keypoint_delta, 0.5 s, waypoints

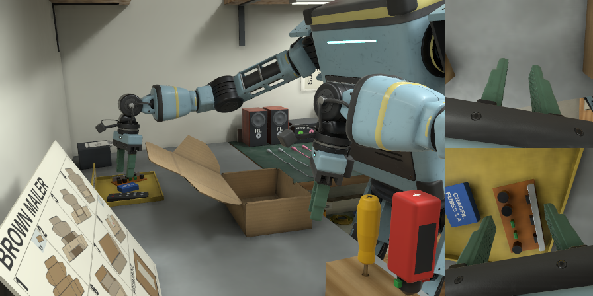R -318 370 1241, -14 98 -11, -62 0 79, 61. L 168 307 732, -18 98 2, 12 0 99, 27. Base. Camera 1230, -1 24 97, 100 3 0

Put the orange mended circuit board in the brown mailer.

R498520500498500500499500500 L500500500 B500500500
